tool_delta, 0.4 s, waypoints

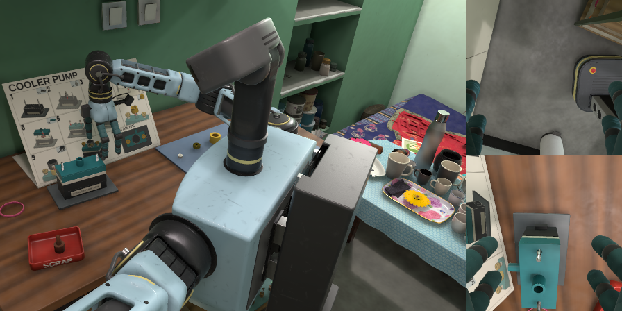R -289 659 1019, -1 100 1, 62 1 -79, 85, tips 19 -50 131, 19 51 131, -19 51 131, -19 -51 131. L -400 590 313, 0 100 0, 44 0 90, 112, tips 19 66 131, 19 -66 131, -19 -66 131, -19 66 131. Base. Camera 811, 6 55 84, 99 -11 0

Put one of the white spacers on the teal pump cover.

R622527513499501496456t500522481i500477481m500477481r500523481 L500500500500500500500 B500500500
